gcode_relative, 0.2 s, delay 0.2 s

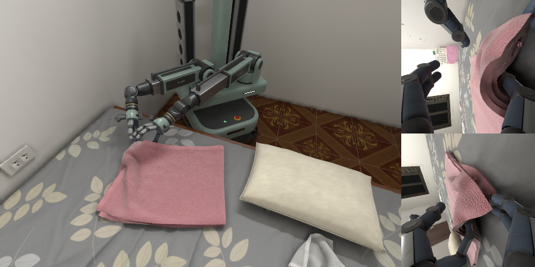R 377 -650 68, 85 -20 -48, -47 11 -88, 83, tips 0 -51 145, 12 50 147, -12 49 146. L 443 -617 106, 41 -88 -22, -9 20 -98, 100, tips 0 59 145, 12 -58 146, -12 -58 147. Camera 1068 -612 775, -63 28 -73, 39 92 1

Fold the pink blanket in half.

T1 G91 G1 X-6.6 Y-4.1 Z0.3 A0.0 B0.0 C0.0 S83.5
T2 G91 G1 X0.1 Y0.2 Z-2.8 A0.0 B0.0 C0.0 S89.9
T2 M100 (thumb) 0.0 -2.2 0.0
T2 M100 (index) 0.0 2.6 0.0
T2 M100 (middle) 0.0 2.6 0.0
